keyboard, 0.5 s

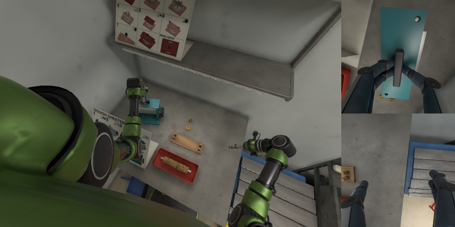R 427 805 261, 8 98 16, 96 -3 -27, 126, tips 0 -75 146, 12 74 147, -12 74 147. L -186 789 609, -1 100 -4, 12 4 99, 10, tips 0 14 145, 12 -13 147, -12 -13 146. Base. Head 26 57. Camera 1834, 0 84 54, 100 0 0

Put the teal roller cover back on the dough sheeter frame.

L> f4 x10
